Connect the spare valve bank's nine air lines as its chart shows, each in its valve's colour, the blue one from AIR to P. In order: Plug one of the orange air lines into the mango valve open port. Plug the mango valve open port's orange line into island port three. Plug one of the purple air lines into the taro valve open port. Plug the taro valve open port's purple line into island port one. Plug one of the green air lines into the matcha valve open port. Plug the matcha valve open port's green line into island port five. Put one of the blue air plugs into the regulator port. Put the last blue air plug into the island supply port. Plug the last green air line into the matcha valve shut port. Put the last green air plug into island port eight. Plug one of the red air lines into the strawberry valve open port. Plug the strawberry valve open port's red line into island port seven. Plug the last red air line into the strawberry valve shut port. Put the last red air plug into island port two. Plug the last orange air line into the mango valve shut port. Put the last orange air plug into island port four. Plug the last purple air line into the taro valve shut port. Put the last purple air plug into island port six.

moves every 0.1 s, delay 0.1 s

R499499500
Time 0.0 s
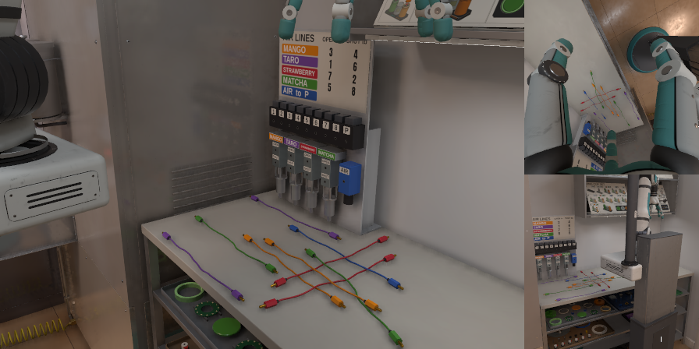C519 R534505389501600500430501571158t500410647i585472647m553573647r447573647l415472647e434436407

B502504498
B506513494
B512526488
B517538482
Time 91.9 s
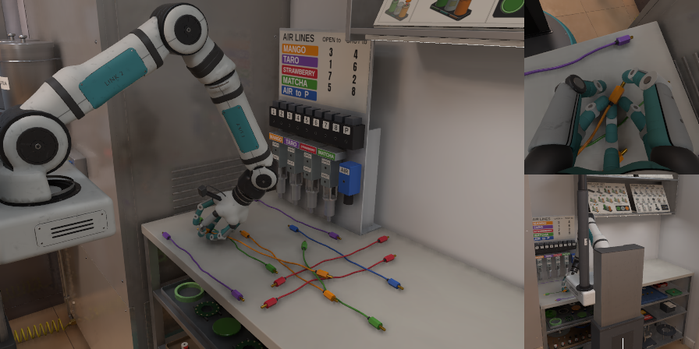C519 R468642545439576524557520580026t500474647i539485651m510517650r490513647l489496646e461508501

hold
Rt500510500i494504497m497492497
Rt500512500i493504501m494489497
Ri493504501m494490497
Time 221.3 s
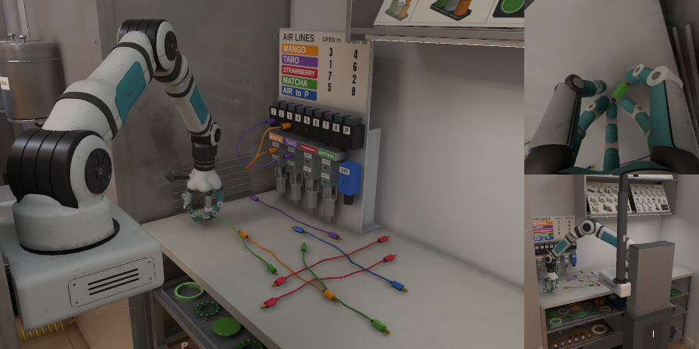C519 R461642573494600504576502565029t500474647i543486646m514519647r490513647l489496646e447515492

R499499498502500503500
R500499498504500507500
R502499497507500511500
R503499497509500514500
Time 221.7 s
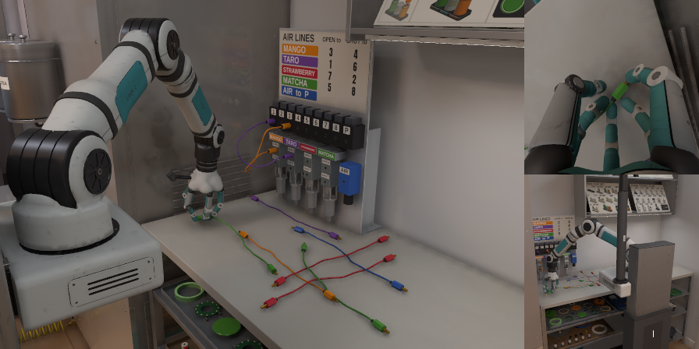C519 R460642572484598509575506565029t500474647i543486646m514519647r490513647l489496646e451514491

R503499497510500516500
R503499497510500516500
R502500497510500516500
R502500497510500516500
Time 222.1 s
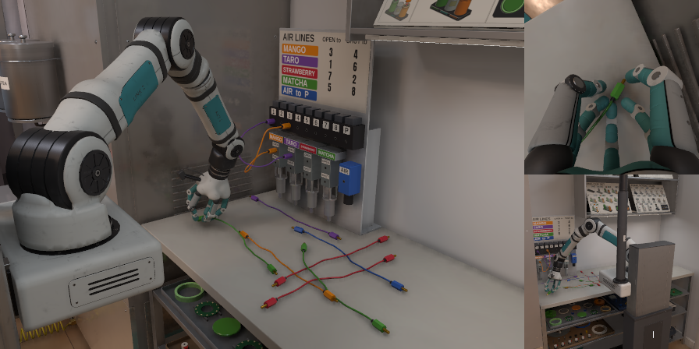C519 R461642572465591521574513567029t500474647i543486646m514519647r490513647l489496646e457514489

R503500497509500514500
R503500498508500512500
R501500498506500510500
R500500498504500507500
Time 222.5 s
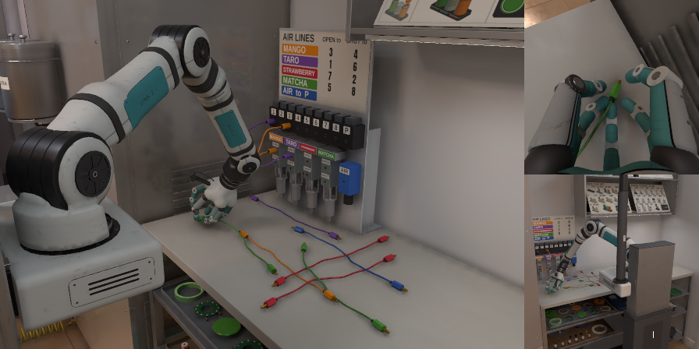C519 R462642572448579532570519569029t500474647i543486646m514519647r490513647l489496646e464518488

R501498498
R500498498501500501500
hold
hold
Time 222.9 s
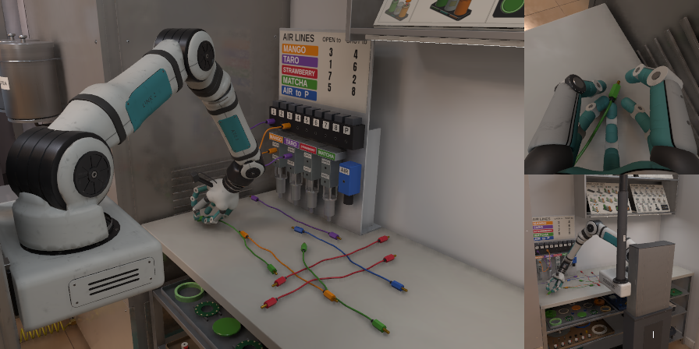C519 R462642572444576534570520569029t500474647i543486646m514519647r490513647l489496646e466520488

hold
Rt500508500i492503500m496494500
Rt500512500i492503502m495493500
Ri492503502m495493500
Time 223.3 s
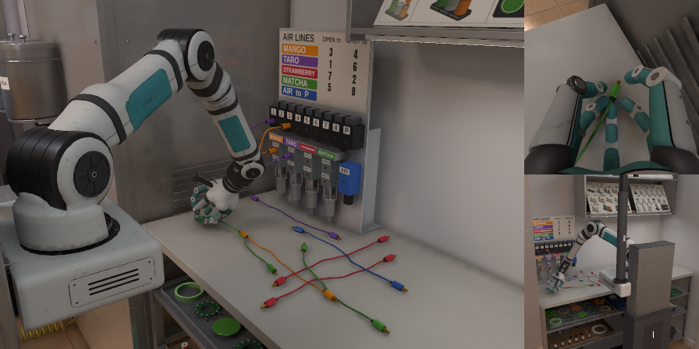C519 R462642572444576534570520569021t500480647i538488647m511516647r490513647l489496646e466520488

Ri492502502m495493500
R500499499i492502501m495493499
Ri492502501
Ri492503501
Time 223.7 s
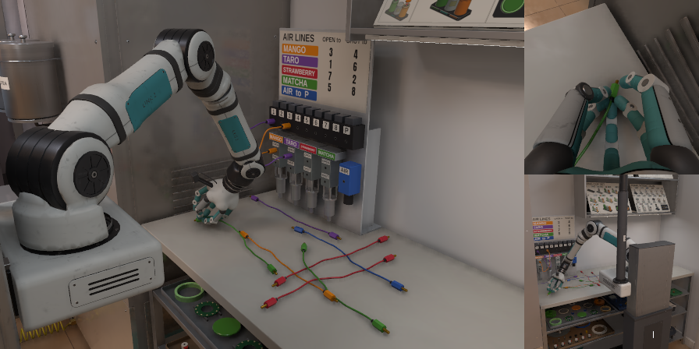C519 R462642572444576534570520569012t500485647i530490649m506509647r490513647l489496646e466520488

Ri492503501
Ri491503499m499498499
Ri489504497m498497499
Ri488504496m498496499
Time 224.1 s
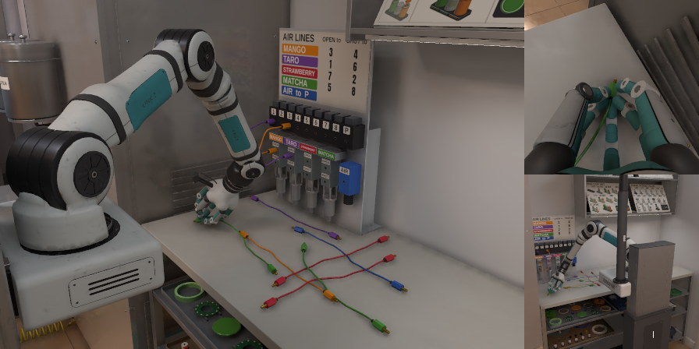C519 R462642572444576534570520569011t500485647i521493650m505507647r490513647l488496646e466520488

Ri488504496
Rt500507500i492502499m495494495r505493499l509503497
Ri491503497m497496496l509503498
Rm499498497r506492497
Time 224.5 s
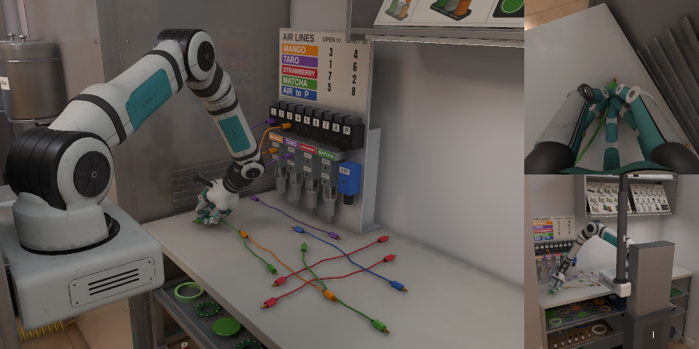C519 R462642572444576534570520569005t500489648i511496648m503505645r492511648l489496648e466520488

Ri493503496r505492497
Rm500498499r505493496
hold
hold
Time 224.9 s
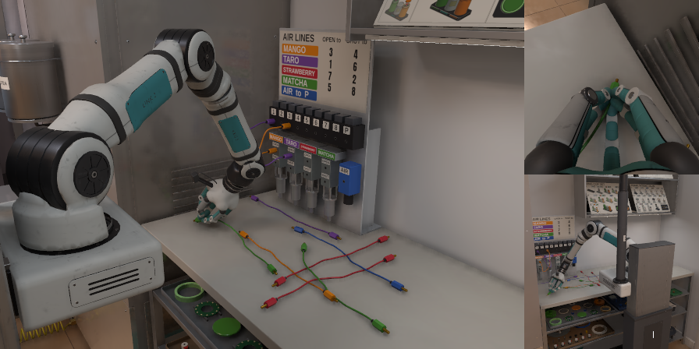C519 R462642572444576534570520569004t500489648i511497648m503506645r493511648l490497648e466520488

Rr504493496
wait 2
R502489495499503499500
R504479492497507497500
R506467489496511495500
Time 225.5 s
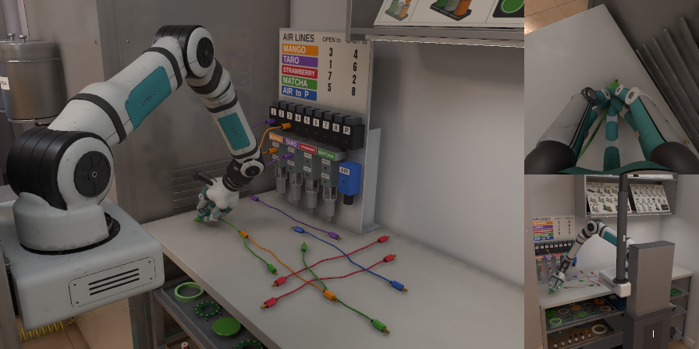C519 R462639571446577535572520566004t500489648i511497648m503506645r493510648l490496648e466518487

R508461488496514493500
R509459489497516492500
R509462491498516493500
R510463493499517493500
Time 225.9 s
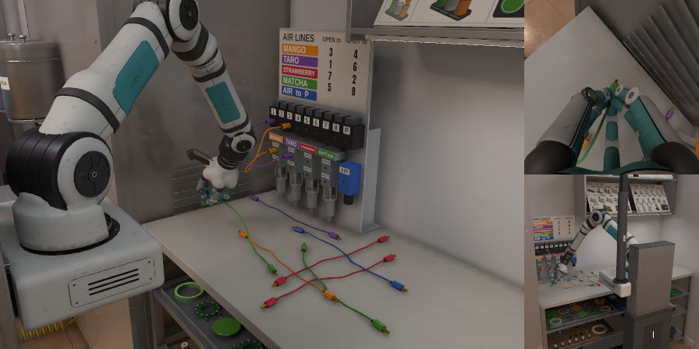C519 R467624567463583541587515548004t500489648i511497648m503506645r493510648l490497648e461500478

R511464493500517493500
R510464493502517494500
R510465493503517495500
R512468493503517496500
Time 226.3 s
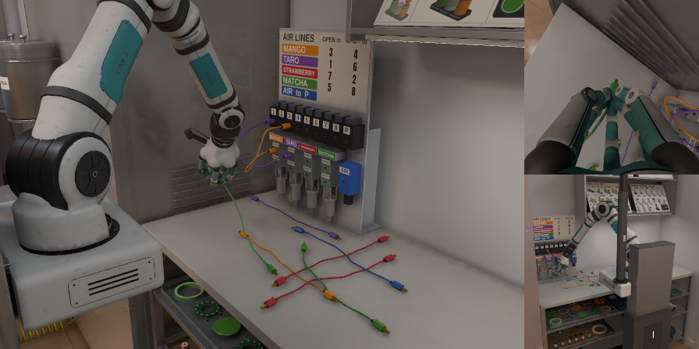C519 R472608565482585550597506524004t500489648i511497648m503506645r493510648l490497648e454487466

R513472493503518497500
R516479493503518498500
R518484493504518499500
R520490493504518499500
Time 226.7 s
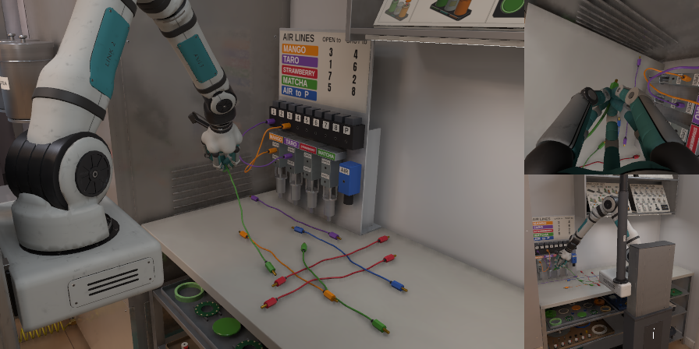C519 R480597562502582557600502494004t500489648i511497648m503505645r493511648l490497648e448478455

R521495493504518498500
R520498494504517496500
R518501494505515494500
R516502495507514492500
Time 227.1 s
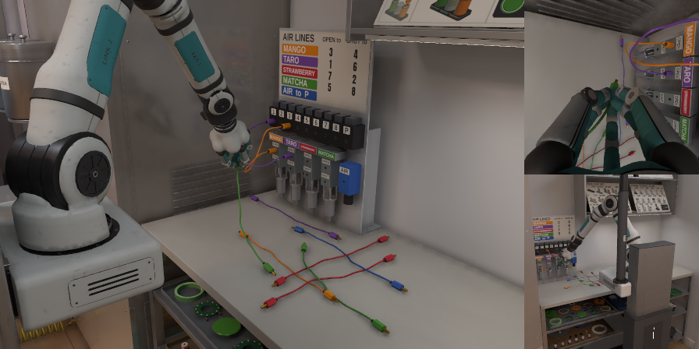C519 R488596560518579559596499471004t500489648i511497648m503505645r493511648l490497648e448478454

R517503494507514491500
R520503493507515494500
R524504492508516498500
R526504492509516500500
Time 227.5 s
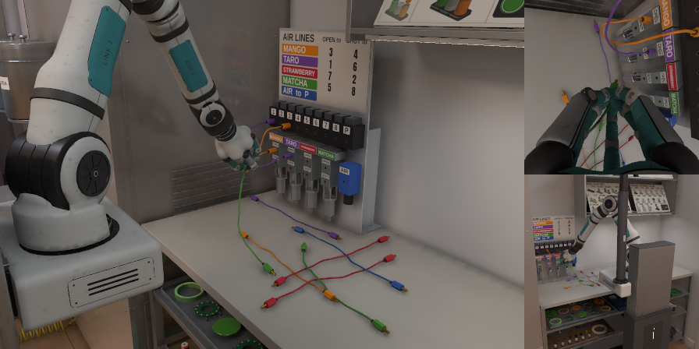C519 R497597559539570560587495450004t500489648i511497648m503505645r493511648l490497648e447478456

R526504492509516501500
R526504493510516501500
R526504493511515501500
R526504493511515500500
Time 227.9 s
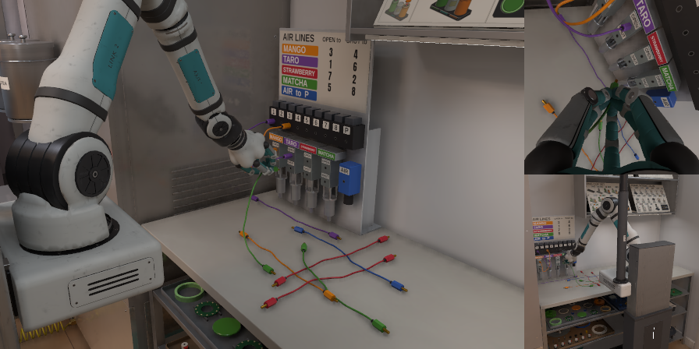C519 R509599556552562559572505431004t500489648i511497648m503505645r493511648l490497648e450481459

R527503493512514500500
R528503494513513499500
R528503495513513499500
R528503499512511499500
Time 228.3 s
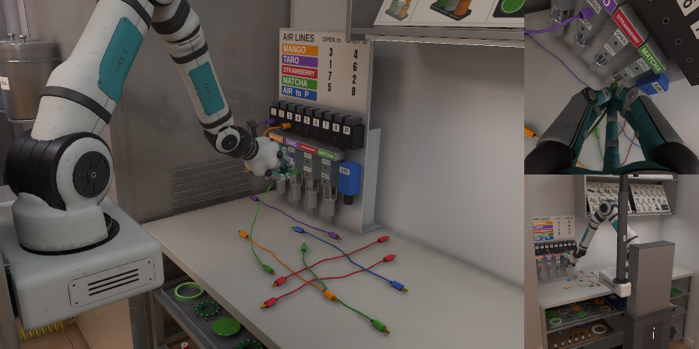C519 R524601554565550557555521419004t500489648i511497648m503505645r493511648l490497648e456487465

R527502503510509499500
R522500507507506498500
R517499508504503498500
R509499505
